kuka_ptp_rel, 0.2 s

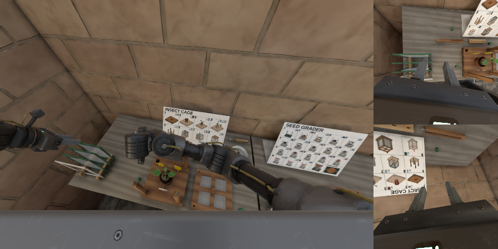R joints 42 -16 -71 95 -20 -102 -97, 466 190 327, 69 14 -71, -20 98 0, 48. L joints 109 97 -111 123 -60 -3 90, 408 499 359, 45 -21 -87, -42 -91 0, 38. Torso joints 941. Base. Head 0 52. Camera 128 2 829, 62 0 -79, 0 -100 0

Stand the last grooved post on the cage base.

R: PTP_REL {A1 -0.03, A2 0.05, A3 -0.01, A4 0.21, A5 -0.02, A6 -0.16, A7 0.00}
L: PTP_REL {A1 0.03, A2 0.21, A3 0.08, A4 0.10, A5 -0.08, A6 0.03, A7 -0.09}
SET_base({forward 11.3, left 0.2, turn_left 2.02})
